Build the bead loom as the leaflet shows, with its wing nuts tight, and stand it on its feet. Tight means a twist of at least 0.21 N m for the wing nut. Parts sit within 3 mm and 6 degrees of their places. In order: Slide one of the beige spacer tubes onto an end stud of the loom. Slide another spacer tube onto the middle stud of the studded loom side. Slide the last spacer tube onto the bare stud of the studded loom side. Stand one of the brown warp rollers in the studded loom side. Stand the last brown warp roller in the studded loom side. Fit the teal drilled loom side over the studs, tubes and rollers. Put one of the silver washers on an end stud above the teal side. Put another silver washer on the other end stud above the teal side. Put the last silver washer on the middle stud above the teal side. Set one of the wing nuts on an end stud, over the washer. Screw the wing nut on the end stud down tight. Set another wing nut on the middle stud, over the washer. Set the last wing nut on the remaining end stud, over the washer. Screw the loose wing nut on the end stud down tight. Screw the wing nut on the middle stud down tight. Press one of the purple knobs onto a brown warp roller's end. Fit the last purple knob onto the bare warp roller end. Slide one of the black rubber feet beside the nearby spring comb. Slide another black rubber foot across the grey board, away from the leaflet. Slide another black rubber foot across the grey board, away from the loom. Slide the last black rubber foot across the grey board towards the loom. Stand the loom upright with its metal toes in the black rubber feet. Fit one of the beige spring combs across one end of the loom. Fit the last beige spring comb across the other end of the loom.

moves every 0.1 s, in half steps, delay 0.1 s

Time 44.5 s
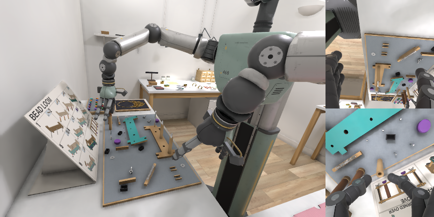C522 R438582441500600501488501401028t500476645i523602629m500522647r477599632e486480490 L534569350487591538405499469126t500576645i523426647m500426647r477426647e609488289

R502514502r500504497
R502518502r500501499
R502520502
R500520500
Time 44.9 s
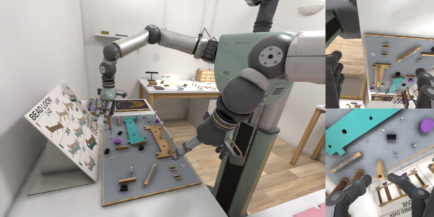C522 R439585441500600501488501401028t500476645i523602629m500522647r477602630e485481490 L534569350487591538405499469126t500576645i523426647m500426647r477426647e609488289

R500514500e497522495
R502510502e497522497
hold
hold
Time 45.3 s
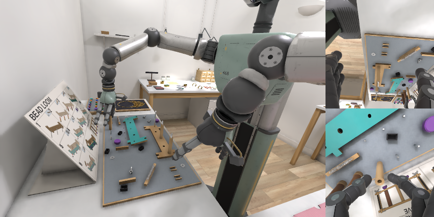C522 R438589441500600501488501401028t500476645i523602629m500522647r477602629e485485490 L534569350487591538405499469126t500576645i523426647m500426647r477426647e610488289

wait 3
Rt500502500m500498500
Rt500505500m500495500
Rt500505500m500495500
Rt500505500m500495500
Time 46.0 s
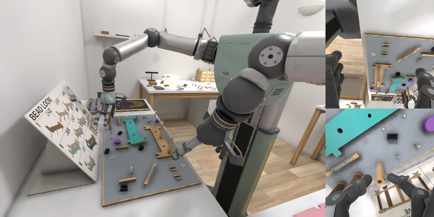C522 R438588441500600501488501401025t500478645i523602629m500520647r477602629e485485490 L534569350487591538405499469126t500576645i523426647m500426647r477426647e610488289

Rt500505500m500495500
Rt500505500m500495500
Rt500505500m500495500
Rt500501499m500498499
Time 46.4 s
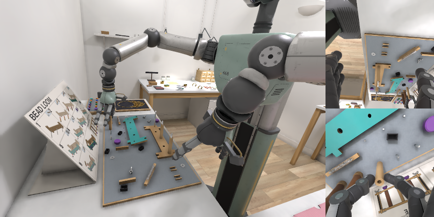C522 R438588441500600501488501401014t500483645i523602629m500515647r477602629e485485490 L534569350487591538405499469126t500576645i523426647m500426647r477426647e610488289

Rt500503498i500499501m500493497r500498501
Rt500506497i500496503m500488495r500495504
Rt500508497i500492506m500487495r500494505
Rr500494505
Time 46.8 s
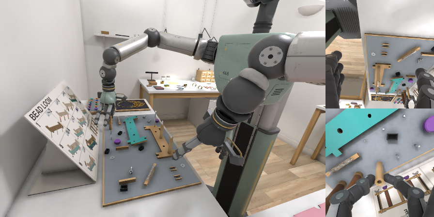C522 R438588440500600501488501401011t500484645i523600632m500513646r477599632e485485490 L534569350487591538405499469126t500576645i523426647m500426647r477426647e610488289

Rt500508497i500494505m500488495r500494505
Ri500493504r500493505
Ri500493504r500493504
Ri500493504r500493504
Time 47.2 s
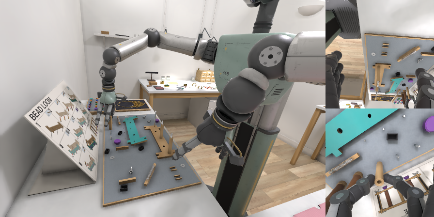C522 R438588440500600501488501401011t500484644i523591638m500513646r477592638e485485490 L534569350487591538405499469126t500576645i523426647m500426647r477426647e610488289

R502490502i500493504r500493504
R502480502i500494504r500493504
R504468501i500493504r500493504
R506458501i500494503r500494503
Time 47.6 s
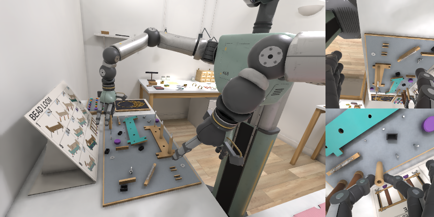C522 R438587441500600501488501401011t500484644i523584642m500513646r477585642e485484490 L534569350487591538405499469126t500576645i523426647m500426647r477426647e610488289

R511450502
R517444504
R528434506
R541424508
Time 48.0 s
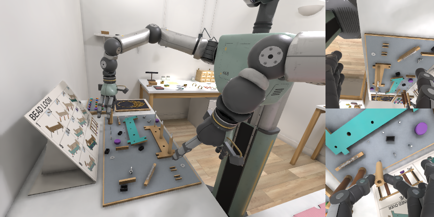C522 R441575441499600501488501401011t500484644i523579645m500513646r477579645e487477495 L534569350487591538405499469126t500576645i523426647m500426647r477426647e610488289

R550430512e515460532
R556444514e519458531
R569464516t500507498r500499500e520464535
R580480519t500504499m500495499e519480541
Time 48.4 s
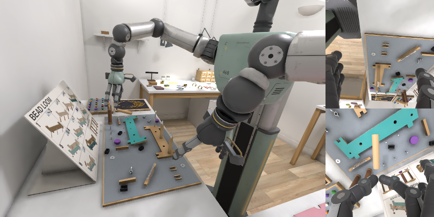C522 R450562443499600501489500401000t500489643i523578645m500504643r477579645e490470501 L534568350486591538405499469126t500576645i523426647m500426647r477426647e609488289

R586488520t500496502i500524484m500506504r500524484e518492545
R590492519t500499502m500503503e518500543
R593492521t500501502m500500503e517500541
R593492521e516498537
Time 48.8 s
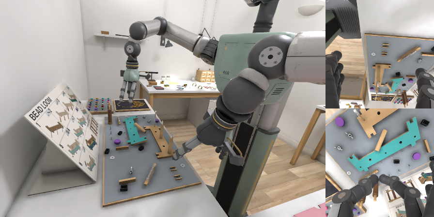C522 R470559447499600501489501401002t500488644i523598633m500508646r477598633e496467514 L534569350487591538405499469126t500576645i523426647m500426647r477426647e609488289

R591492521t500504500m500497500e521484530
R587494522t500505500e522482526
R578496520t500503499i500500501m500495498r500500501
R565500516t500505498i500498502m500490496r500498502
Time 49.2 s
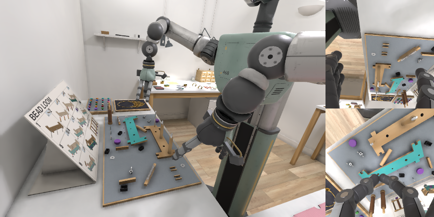C522 R490558452499600501488501401000t500491645i523602629m500506647r477602629e501465522 L534569350487591538405499469126t500576645i523426647m500426647r477426647e609488289

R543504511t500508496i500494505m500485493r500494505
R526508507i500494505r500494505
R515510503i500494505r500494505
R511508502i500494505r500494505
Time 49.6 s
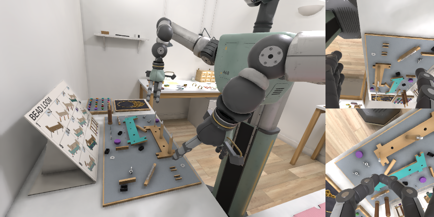C522 R498559454499600501488501401000t500492645i523597633m500504647r477597633e501466523 L534569350487591538405499469126t500576645i523426647m500426647r477426647e609488289

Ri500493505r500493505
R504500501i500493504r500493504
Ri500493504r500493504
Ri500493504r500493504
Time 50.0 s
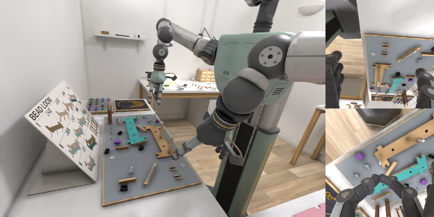C522 R499560454500600501488501401000t500492645i523589639m500504647r477589639e501467523 L534569350487591538405499469126t500576645i523426647m500426647r477426647e609488289

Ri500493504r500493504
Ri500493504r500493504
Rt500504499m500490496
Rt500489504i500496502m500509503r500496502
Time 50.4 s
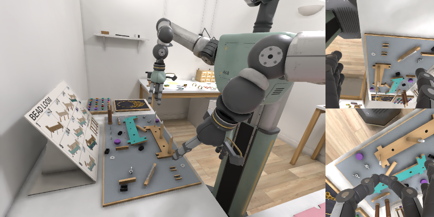C522 R499560454500600501488501401000t500492645i523581644m500504647r477581644e501467523 L534569350487591538405499469126t500576645i523426647m500426647r477426647e609488289

Rt500464508i500495502m500540507r500495502
Rt500446504i500494502m500555504r500494502
Rt500443497m500557497
Rt500464495
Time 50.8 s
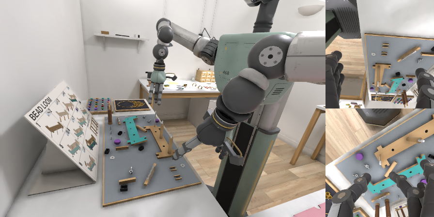C522 R499560454500600501488501401052t500465652i523577646m500536654r477577646e501467523 L534569350487591538405499469126t500576645i523426647m500426647r477426647e609488289

Rt500478493m500520494
Rt500487495m500509497
hold
R500498500500502500500t500499498i500496500m500498499r500496500
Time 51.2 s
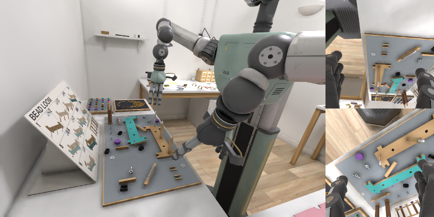C522 R499560454500600501488501401126t500427646i523574646m500573647r477574646e501467523 L534569350487591538405499469126t500576645i523426647m500426647r477426647e609488289

R497500497500504500500t500506499i500492500m500493499r500492500
R494502493500508500500t500510499i500490500m500490499r500490500
R491502488500510500500t500510500i500489500m500490500r500490500
R491502486500512500500t500509500i500489500m500490500r500490500
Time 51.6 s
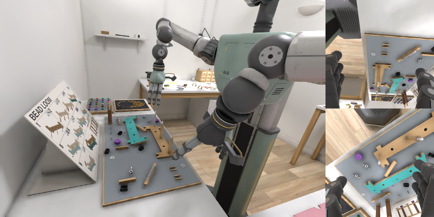C522 R497561452500600501484501401114t500433645i523565647m500564646r477565647e500466521 L534569350487591538405499469126t500576645i523426647m500426647r477426647e609488289

R491504486500514500500t500508500i500489500m500490500r500489500
R489504486500514500500t500507500i500489500m500489500r500489500
R487502487500514500500t500506500i500489500m500489500r500488500
R489504486498514500500t500507499i500489500m500488500r500488500
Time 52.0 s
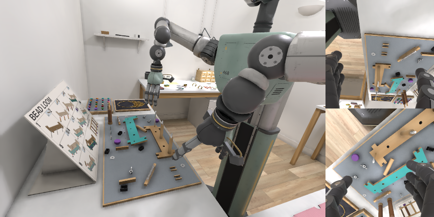C522 R495561449500600501474501403092t500442645i523551647m500552647r477552647e498466517 L534569350487591538405499469126t500576645i523426647m500426647r477426647e609488289

R491504486498514502500t500508499i500489500m500488500r500488500e494494481
R491504488500514502500t500509499i500488500m500488500r500488500
R489504488500514500500t500509500i500488500m500488500r500488500
R489504486500514500500t500510500i500488500m500488500r500488500
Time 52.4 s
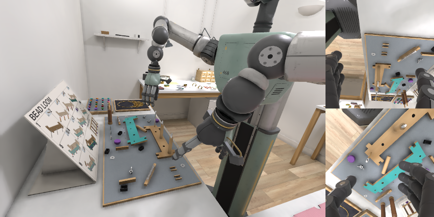C522 R492562446500600501465501406073t500449645i523540647m500540647r477540647e497465515 L534569350487591538405499469126t500576645i523426647m500426647r477426647e609488289

R489504486500514500500t500510500i500488500m500488500r500488500
R489506486498514500500t500510500i500488500m500488500r500488500
R489504486498514500500t500511500i500495500m500495500r500495500
R489502488500514500500t500512500i500495500m500495500r500495500
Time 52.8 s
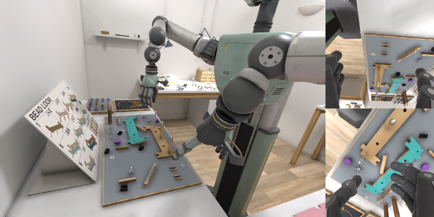C522 R490564443500600501455501411049t500459645i523526647m500526647r477526647e495466511 L534569350487591538405499469126t500576645i523426647m500426647r477426647e609488289

R489504488500514500500t500512500i500497500
R489504486500514502500t500512500
R489504488500514502500t500502500i500498500m500498500r500498500
R489504488500514500500t500504499i500496499m500496499r500497499
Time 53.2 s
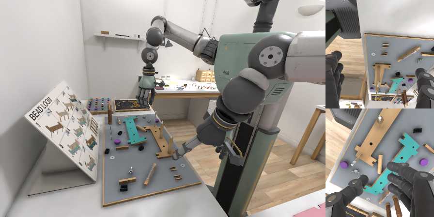C522 R486565439500600501445501416030t500473645i523521647m500521647r477521647e493467507 L534569350487591538405499469126t500576645i523426647m500426647r477426647e609488289

R491506488500512500500t500502500i500499500m500499500r500499500
R492508490500512500500t500501500
R494514493498510500500t500504499i500499500m500499500r500499500
R500522498t500501500i500501500m500501500r500501500
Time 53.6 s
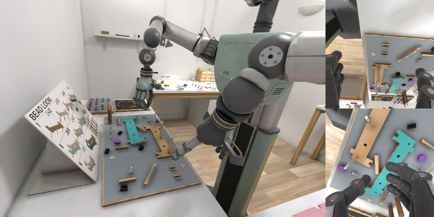C522 R484567436501600501437501422027t500475645i523519646m500519646r477520646e492468504 L534569350487591538405499469126t500576645i523426647m500426647r477426647e609488289

R503528503500502500500e494510491
R503530503t500503500i500499500m500499500r500499500
R505532505t500506498i500497499m500497499r500497499
R505534505t500507498i500496499m500496499r500496499
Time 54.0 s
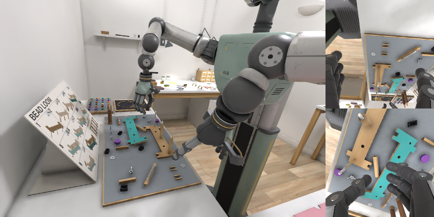C522 R484572437501600501436501423026t500476645i523520646m500520646r477520646e491470503 L534569350487591538405499469126t500576645i523426647m500426647r477426647e609488289

R505534505t500500501i500502500m500502500r500502500
R505536505i500503501m500503501r500503501
R505534505
R508534507
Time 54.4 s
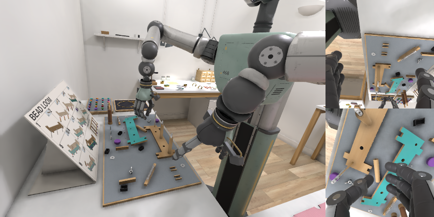C522 R485581437501600501436501423023t500479645i523519646m500519646r477520646e489476502 L534569350487591538405499469126t500576645i523426647m500426647r477426647e609488289

R508534507e494516493
R506534507e493520495
R505532505e493534504
R506534507e495538503
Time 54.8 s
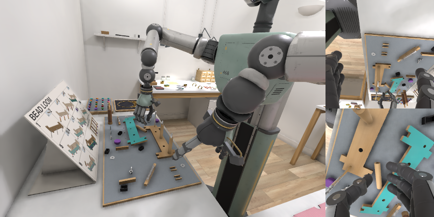C522 R486589438501600501436501423024t500478645i523520647m500520647r477520647e488481502 L534568350486591538405499469126t500576645i523426647m500426647r477426647e609487289

R504532507e496530501
R503526505
R505520503
R505514503
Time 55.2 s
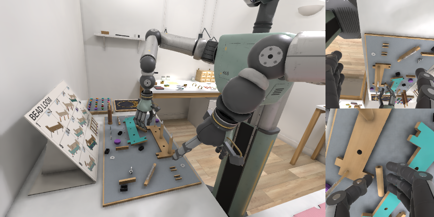C522 R486595439501600501436501423024t500478645i523520647m500520647r477520647e487485502 L534569350487591538405499469126t500576645i523426647m500426647r477426647e609488289

R502506502
R502500502
hold
hold
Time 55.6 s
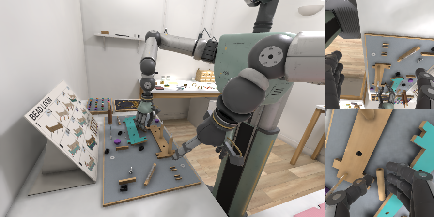C522 R487597439501600501436501423024t500478645i523520647m500520647r477520647e487486502 L534569350487591538405499469126t500576645i523426647m500426647r477426647e609488289

hold
hold
R500498500
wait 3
R502502502500504500500t500502500i500499500m500499500r500499500
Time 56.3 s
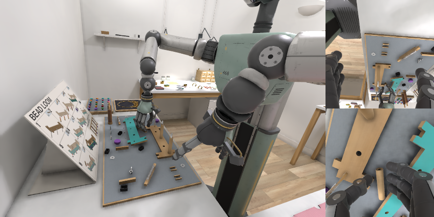C522 R487597439501600501436501423024t500478645i523520647m500520647r477520647e487486502 L534569350487591538405499469126t500576645i523426647m500426647r477426647e609488289

R502504502500508500500t500505498i500497499m500497499r500497499
R500508502500512500500t500501500i500499500m500499500r500499500
R500510502500516500500t500504499i500498500m500498500r500498500
R502512502500514502500t500499500i500500501m500500501r500499500
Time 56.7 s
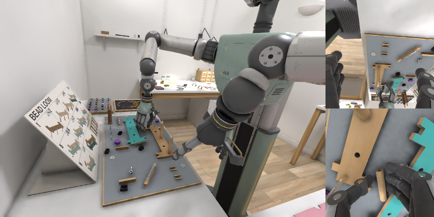C522 R487599439501600501430502429020t500481644i523519646m500518646r477519646e487488502 L534569350487591538405499469126t500576645i523426647m500426647r477426647e609488289

R502512502498510502500
R502512502498506500500t500499501e499524506
R500512502e499526504
R500510502i500500499m500500499e500516498
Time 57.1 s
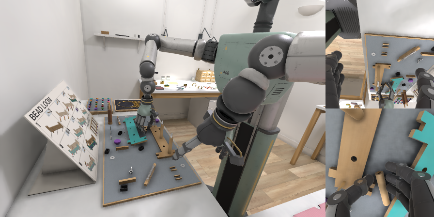C522 R487602439500600501426501433021t500480645i523519647m500519647r477518646e486492503 L534568350486591538405499469126t500576645i523426647m500426647r477426647e609487289

R502506502e499508494 Le496498501
hold
R500498500500500500500
hold
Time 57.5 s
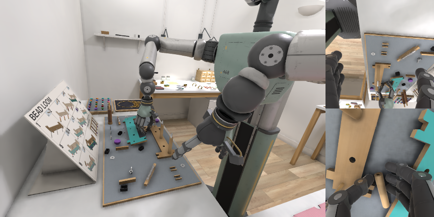C522 R487603439500600501426501433020t500480645i523518646m500518646r477518646e486492503 L534568350486591538405499469126t500576645i523426647m500426647r477426647e609487289

hold
Rt500501499
Rt500505499i500497500m500497500r500497500
Rt500506499i500496500m500496500r500496500
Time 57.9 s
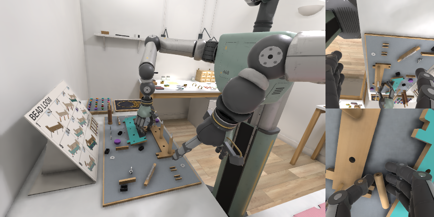C522 R487603439501600501426501433020t500481645i523518646m500518646r477518646e486493503 L534569350487591538405499469126t500576645i523426647m500426647r477426647e609487289

Rt500505500r500496500
Ri500496500m500496500r500496500
Rt500501500i500501500m500501500r500499500
Rt500503498i500500499m500499499r500499499
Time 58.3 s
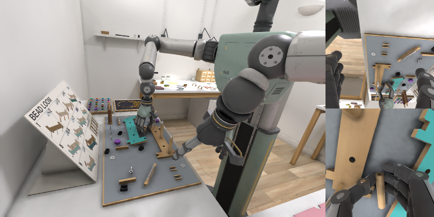C522 R487603439500600501426501433013t500485645i523514646m500515647r477514647e486493503 L534569350487591538405499469126t500576645i523426647m500426647r477426647e609487289

R502500502
Rt500504499i500498500m500497500r500497499
Rm500497500
R502498500
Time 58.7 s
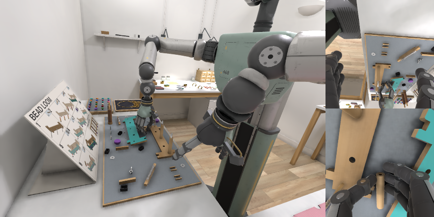C522 R487603439500600501426501433012t500486644i523514646m500516647r477514646e486493503 L534569350487591538405499469126t500576645i523426647m500426647r477426647e609487289

R503498495
R504500491m500496499
R505500487
R505500485
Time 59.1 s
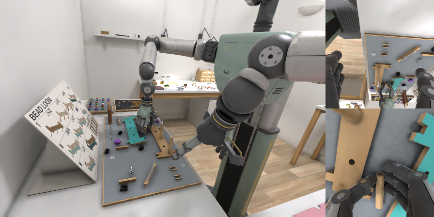C522 R487603438500600501426501433012t500486645i523513646m500515647r477513646e486493502 L534569350487591538405499469126t500576645i523426647m500426647r477426647e609487289

R504500483
R504500483500502500500
R506500482
R506500482500506500500
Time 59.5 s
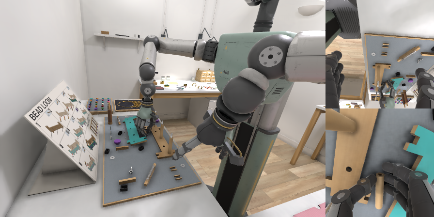C522 R488603434501600501425501433012t500486645i523513646m500515647r477513646e485493498 L534569350487591538405499469126t500576645i523426647m500426647r477426647e609487289

R507500484500508500500
R507500484500512500500
R509500484498514500500
R509500486498514500500
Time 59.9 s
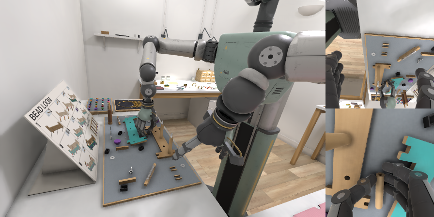C522 R489603430501600501421501439012t500486645i523513646m500515647r477513646e484494494 L534569350487591538405499469126t500576645i523426647m500426647r477426647e609487289

R508500488500514500500
R504500491500516500500
R505500493500518500500t500504499r500500501
R505500495500518500500
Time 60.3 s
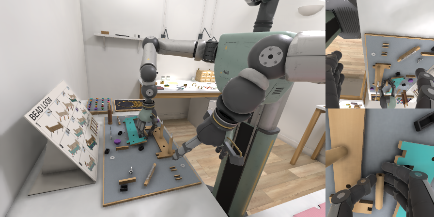C522 R490603428501600501414501449012t500486645i523513646m500515647r477513646e484495492 L534569350487591538405499469126t500576645i523426647m500426647r477426647e609487289

R505500495500518500500
R505500495500518500500
R505500495500516500500r500498499e498498492
R503498497500514500500
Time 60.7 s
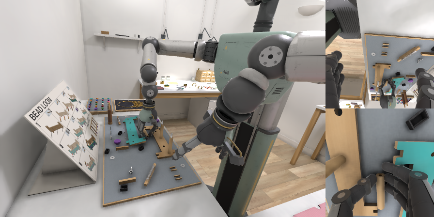C522 R490603427501600501408501461011t500486645i523513646m500515647r477515647e484496491 L534569350487591538405499469126t500576645i523426647m500426647r477426647e609487289

R503498497500512500500
hold
hold
hold
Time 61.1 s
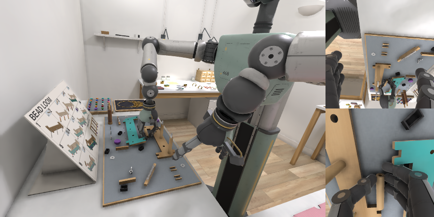C522 R491603426501600501406501467011t500486645i523513646m500515647r477514647e484495490 L534569350487591538405499469126t500576645i523426647m500426647r477426647e610488289

Rt500502499m500498499r500499499
Rt500499500m500501500r500501500
Ri500501500
Rt500499500m500501500r500501500
Rt500499500i500502500m500501500r500502500
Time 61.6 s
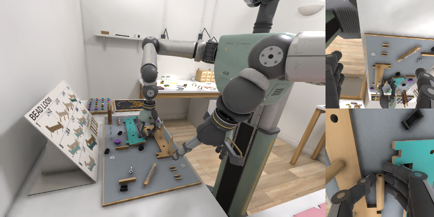C522 R491603426501600501406501467014t500485645i523513646m500516647r477515647e484495490 L534569350487591538405499469126t500576645i523426647m500426647r477426647e609488289

Rt500498500i500503500m500502500r500502500
Rt500496500i500505500m500504500r500504500
Ri500504500m500503500
Rm500501500
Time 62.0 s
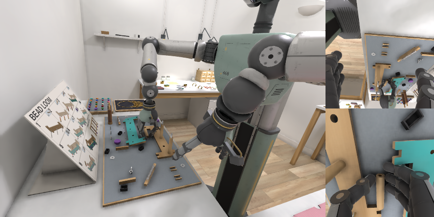C522 R491603426501600501406501467019t500482645i523516646m500519647r477518647e484495490 L534569350487591538405499469126t500576645i523426647m500426647r477426647e609488289

hold
hold
R501500506
R500500508
R499500513t500499500
